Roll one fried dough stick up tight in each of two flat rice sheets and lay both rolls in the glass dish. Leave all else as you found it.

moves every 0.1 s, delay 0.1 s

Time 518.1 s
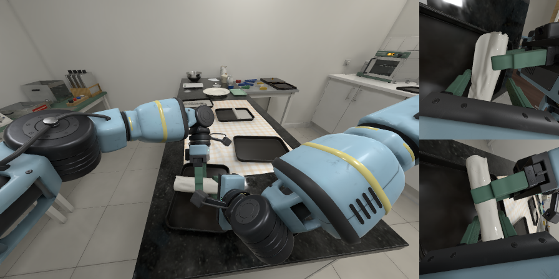C536 R504592315471558576506421562041e582517287 L494593312503577436493436423078e437538295 E500535

L500500500500501500497
hold
L500500500500500501497
hold
L500500500500500500497
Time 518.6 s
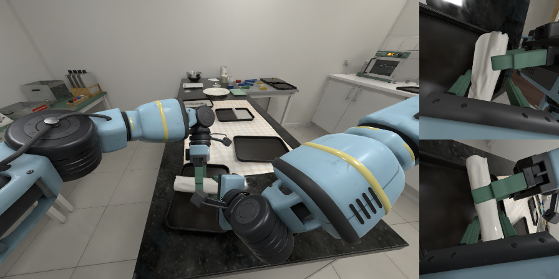C536 R504592315471558576506421561041e582517287 L494593312502577436493436423072e437538295 E500535

hold
L500500500500500500497
hold
L500500500500500500497
hold
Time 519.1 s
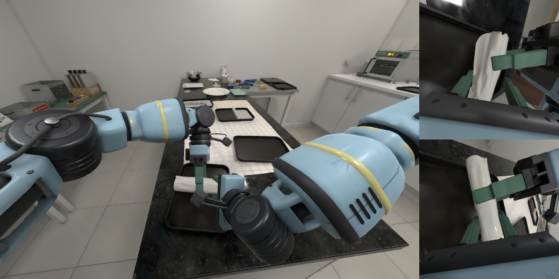C536 R504592315471558576506421561041e582517287 L494593312502577436493436423063e437538295 E500535

L500500500500500500497
hold
L500500500500500500497
hold
L500500500500500500497
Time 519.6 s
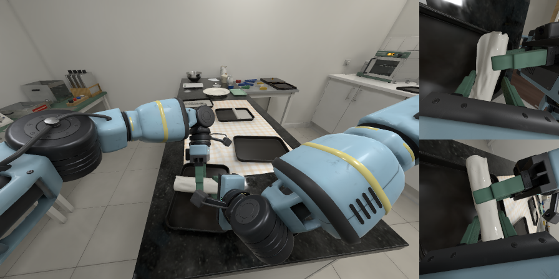C536 R504592315471558576506421561041e582517287 L494593312502577436493436423057e437538295 E500535

hold
L500500500500500500497
hold
L500500500500500500497
hold
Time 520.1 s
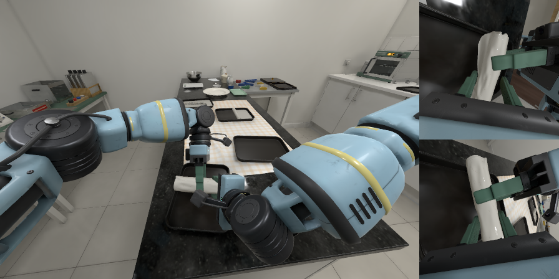C536 R504592315471558576506421561041e582517287 L494593312502577436493436424048e437538295 E500535

L500500500500500500497
hold
L500500500500500500497
hold
L500500500500500500497
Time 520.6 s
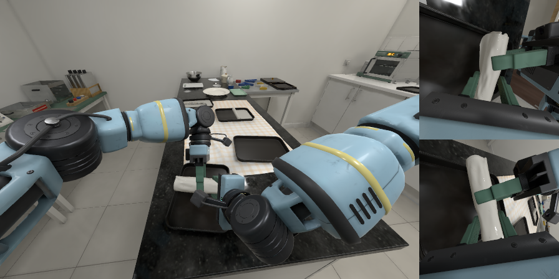C536 R504592315471558576506421561041e582517287 L494593312502577436493436424042e437538295 E500535

hold
L500500500500500500497
hold
L501499500500500500497
hold
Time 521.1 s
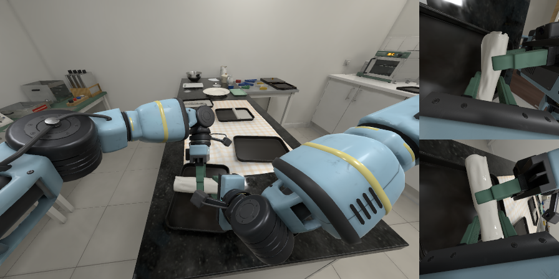C536 R504592315471558576506421561041e582517287 L494594312502577436493436423033e437538295 E500535

L500500500500500500497
hold
L500500499500500500497
hold
hold
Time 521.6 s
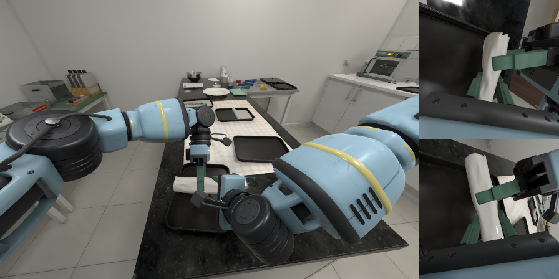C536 R504592314471558577506421561040e582517287 L494593312502577436493436423030e438538295 E500535

L500500500
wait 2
R500500500500500500518
hold
L500500500500500500497
hold
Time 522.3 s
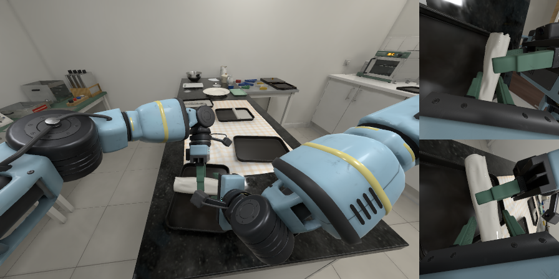C536 R504592315471557577506421561058e582517287 L494593312502577436493436423029e438538295 E500535

hold
R502497496
R503493491
R505489486498500500500
R506487484495500500500e509484490
R507488488492500501500
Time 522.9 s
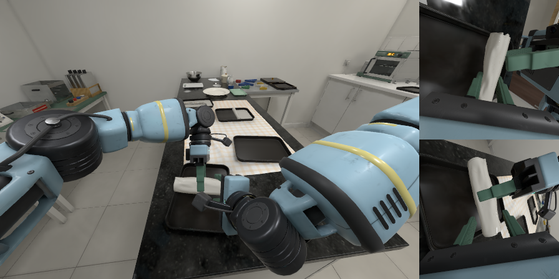C536 R506589310471559575506423563058e583515286 L494594312502577436493436423029e438538295 E500535

R509491494490500501500e524494489 L500499500501500500500
R512493498490500501500e530503490 L499497501503500499500
R515494500490500501500 L497493501506500499500e490485498
R515494500490500500500 L495490500509500499500
R515493499490500500500e526501487 L494489500510500499500
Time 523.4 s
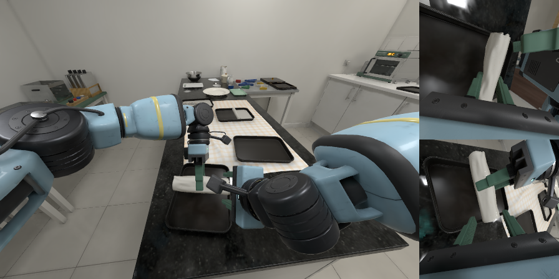C536 R512584307470571563507435576058e596512279 L493592312503581441492441419029e435535294 E500535

R515493498490500499500e526507489 L492489500511500499500
R516494499490499498500 L491490501512500499500
R517494499490499498500e520505489 L489489502513499499500
R518493498490499498500e520509490 L487486503514498499500
R519494499490500497500 L486486503515498499500
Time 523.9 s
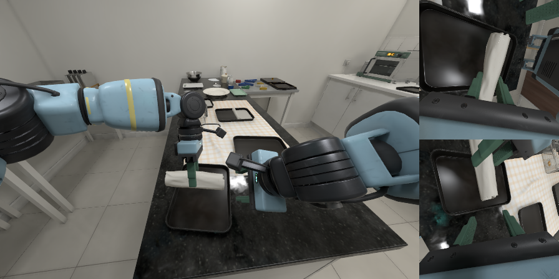C536 R521581307471583549505451587058e609514273 L488586313505592461492462408029e424525291 E500535

R518494499490500497500 L484487503515498499500
R518493500490499498500 L483485503515498499500
R520495500490499498500 L482486502514497499500
R521496499490500498500 L483487501513497499500
R521496499490500498500 L484488501512498500500e479485483
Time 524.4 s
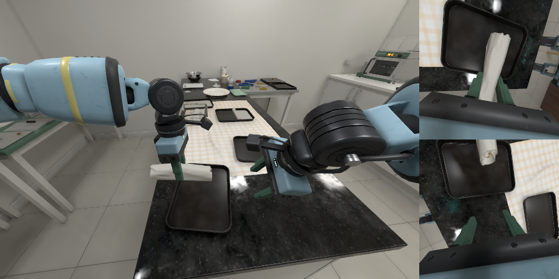C536 R531578307475591532502468595058e617516267 L479579315508599489496489401029e410515283 E500535

R521496500490499498500 L484490502511498500500
R522496500490499498500 L484492502510498500500
R523495501490500497500 L485494501508499499500e481500489
R522494501490500497500 L488494501507499499500e482505493
R513496500 L493497501504499500500
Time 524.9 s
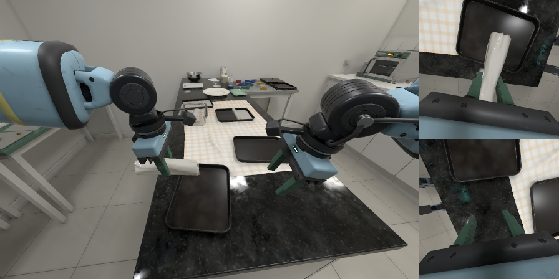C536 R543575307478597514500486599058e623519263 L470574315509599508499508400029e399510275 E500535

R504499500498500500500
R501501500
L500499500500500500500
hold
hold
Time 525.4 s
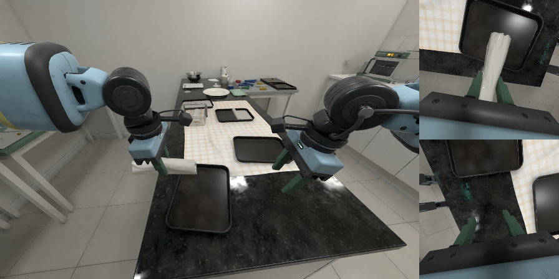C536 R546575307479597510500490599058e623520262 L469574316509599511500511401029e396512275 E500535

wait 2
B500501499
B499502498
R500500500 B498503496
B497504495
B496506494
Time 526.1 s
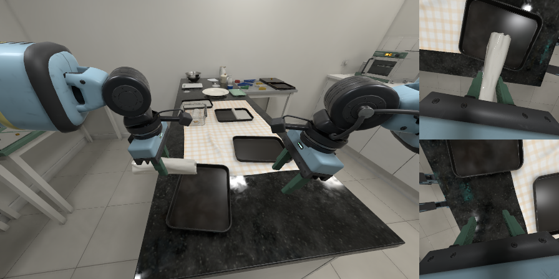C536 R546575307479597510500490599058e624520263 L469574316509599511500511401029e396511275 E500535

B496507493
B496507491
B496508491
B495508490
B495509490
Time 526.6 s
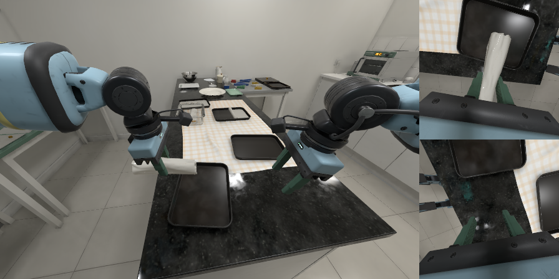C536 R546575307479597510500490599058e624520263 L469574316509599511500511401029e396511275 E500535

B494509490
B494509490
B495508490
B496508490
B496507491
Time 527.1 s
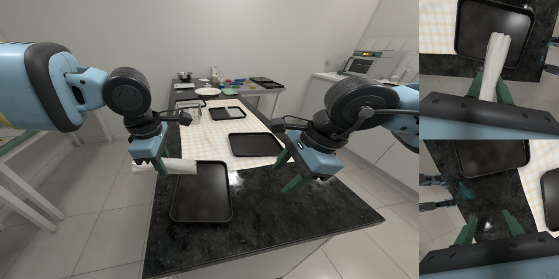C536 R546575307479597510500490599058e624520263 L469574316509599511500511401029e396512275 E500535

B496507493
B496506494
B497504495
B498503496
B499502497
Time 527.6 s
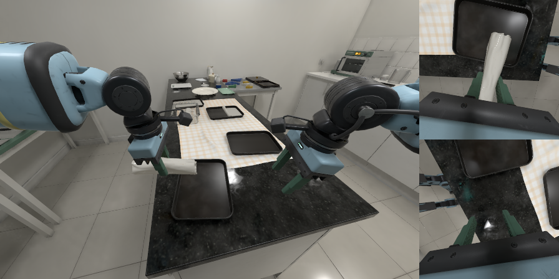C536 R546575307479597510500490599058e624520263 L469574316509599511500511401029e397512275 E500535

hold
B500501499
B499502498
B498503497
B497504495
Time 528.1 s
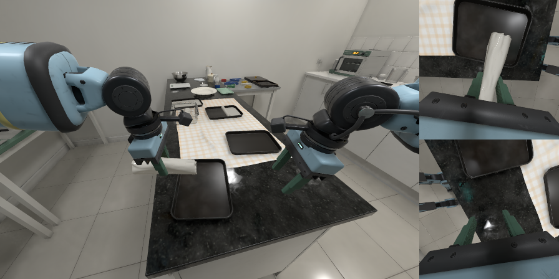C536 R546575307479597510500490599058e623520263 L469574316509599511500511401029e396511275 E500535

B497505494
B496507493
B496508492
B495508491
B495508490
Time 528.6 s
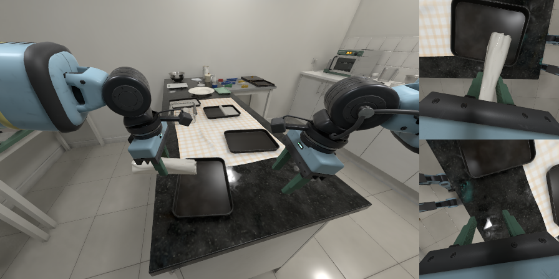C536 R546575307479597510500490599058e624520263 L469574316509599511500511401029e396511275 E500535

B495508490
B495509490
B495509490
B495509490
B495508491
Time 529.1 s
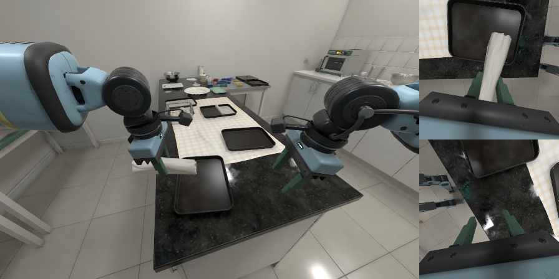C536 R546575307479597510500490599058e624520263 L469574316509599511500511401029e397511275 E500535

B495507491
B496506492
B497505494
B498504495
B498503496
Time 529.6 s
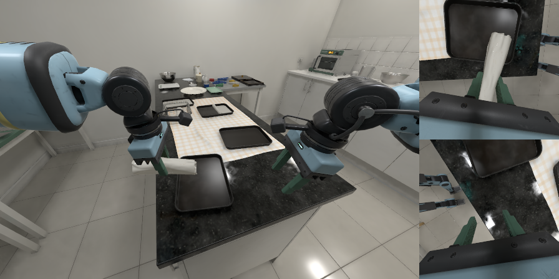C536 R546575307479597510500490599058e624520263 L469574316509599511500511401029e396511275 E500535

hold
B499501499
hold
B499502498
B498504496
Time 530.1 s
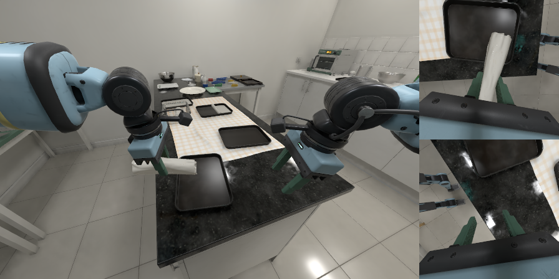C536 R546575307479597510500490599058e623520262 L469574316509599511500511401029e396511275 E500535

B497505494
B497506494
B496507493
B496507491
B495508490
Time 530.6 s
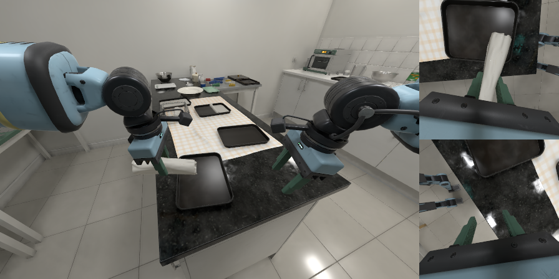C536 R546575307479597510500490599058e624520263 L469574316509599511500511401029e396511275 E500535

B495508490
B495509490
B495509490
B495509490
B495508491
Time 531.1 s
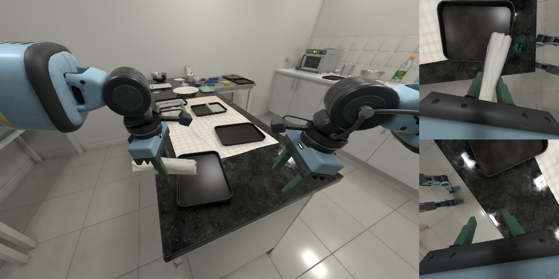C536 R546575307479597510500490599058e624520263 L469574316509599511500511401029e396511275 E500535

B495508491
B495507491
B496506492
B497506494
B498505495
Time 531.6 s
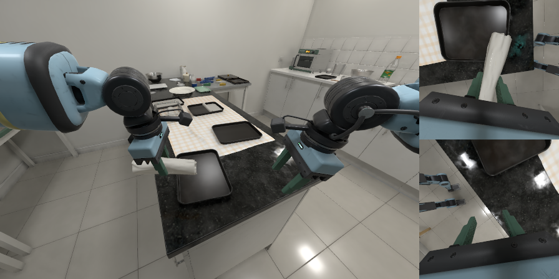C536 R546575307479597510500490599058e624520263 L469574316509599511500511401029e396511275 E500535

B498503496
B498502498
hold
B500501499
B499501498
